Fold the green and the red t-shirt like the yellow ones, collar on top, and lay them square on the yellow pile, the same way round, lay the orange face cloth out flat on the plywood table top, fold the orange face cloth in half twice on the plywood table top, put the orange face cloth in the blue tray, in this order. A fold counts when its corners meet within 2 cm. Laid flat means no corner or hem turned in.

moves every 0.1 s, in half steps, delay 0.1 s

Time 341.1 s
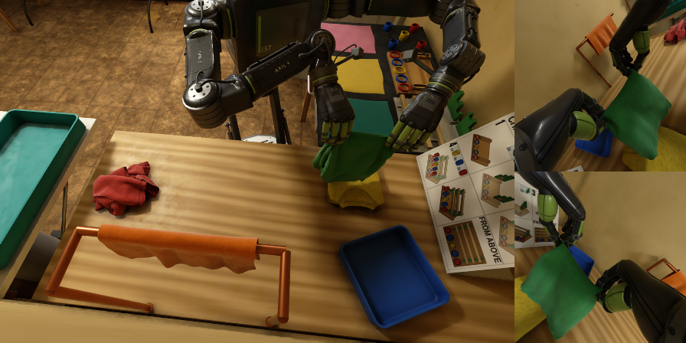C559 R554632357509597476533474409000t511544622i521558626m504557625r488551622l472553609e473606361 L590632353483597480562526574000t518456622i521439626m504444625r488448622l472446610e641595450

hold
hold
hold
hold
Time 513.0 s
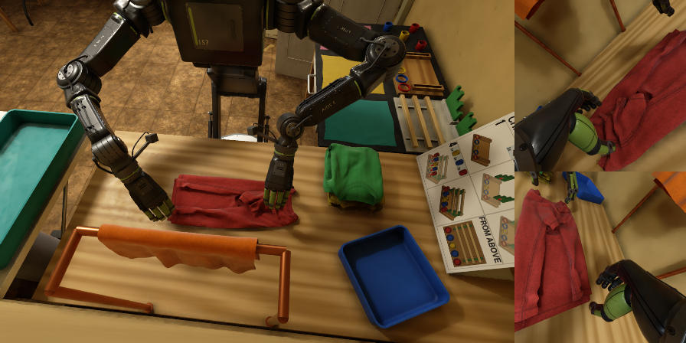C559 R431679329500600500573500432036t515522624i521572625m504572625r487573622l472575609e369629407 L515683341500600500522500598070t515495624i521412625m504408625r488407622l473411609e583605399

L513534495498488499500m500505500r500504500
L510534497498490499500t500495500m500499500r500503500
L504534501500494500500t500491500i500505500m500501500e488512489
L502534501t499500500i500501500m500502500e487516491
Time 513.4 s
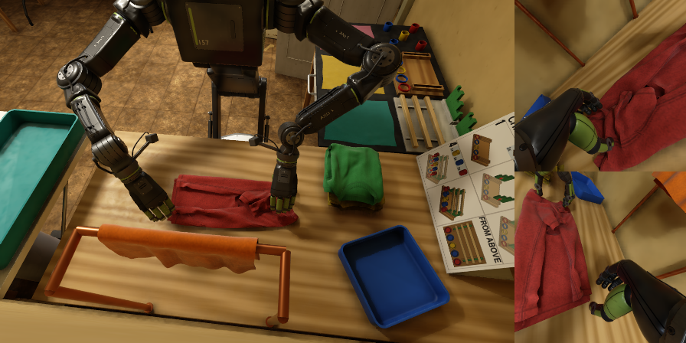C559 R431679329500600500573500432036t515522624i521572625m504572625r487573622l472575609e369629407 L518691340500600500513500599061t515490624i521415625m504413625r488414622l473413609e582609398

L500526500t500502500e492514494
L499520502
L499512502t500502500
hold
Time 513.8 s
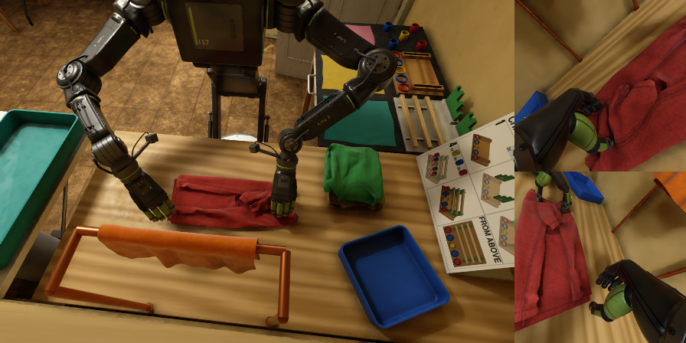C559 R431679329500600500573500432036t515522624i521572625m504572625r487573622l472575609e369629407 L518697340500600501513499599059t515490624i521416625m504416625r488415622l473413609e580612397

L500498503
Li501499500
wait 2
L499500502
L499502502i500500501
hold
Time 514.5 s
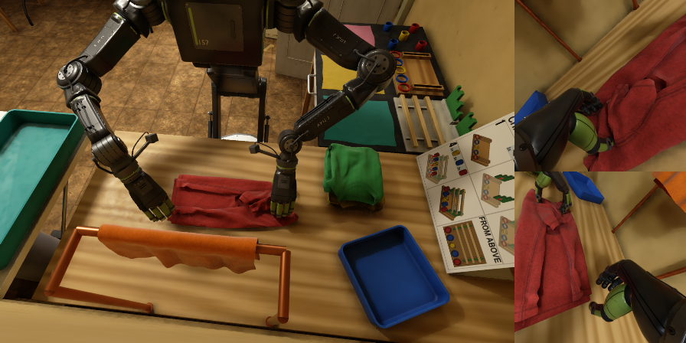C559 R431679329500600500573500432036t515522624i521572625m504572625r487573622l472575609e369628407 L518697340500600500513500599060t515490624i521415625m504416625r488415622l473413609e580612397

L500500503
L500502503t500503500i500496500m500497500r500497500l500498500
hold
Lt500503500i499496500
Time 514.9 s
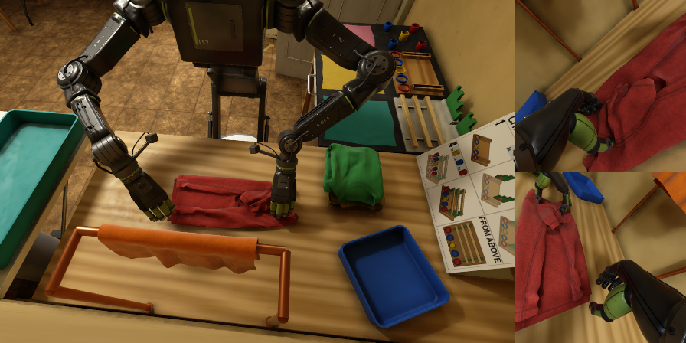C559 R431679329500600500573500432036t515522624i521572625m504572625r487573622l472575609e369628407 L518698340500600500513500599064t515492624i521414626m504414625r488413622l473411609e580612397

Lt500503500i499496500m500498500l500499500
Lt500506500i499494499m500495500r500496500l500499500
Lt500506500i500494499m500494500l500498500
Lt500505500i500494499l500497499
Lm500496500
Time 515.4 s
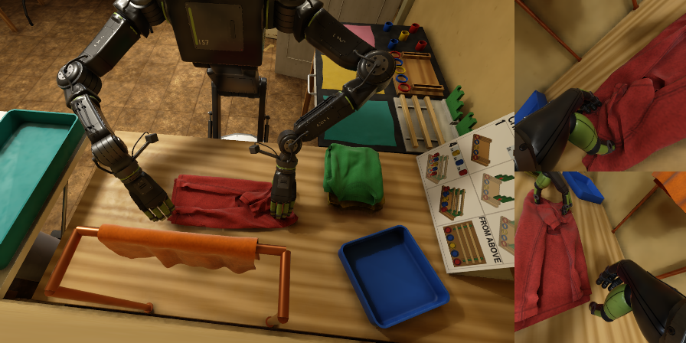C559 R431679329500600500573500432036t515522624i521572625m504572625r487573622l472575609e369629406 L518698340500600500513500599075t515498624i521408625m504409625r488409622l473409608e580612397

Lt501505500i500494500m500494500r500497500l500496498
Lt501505500
Lt501508499i500492499m500492500r500494500l500494498
Lm500493500
Lt500508499i500492499m499491500r500494500l499494497
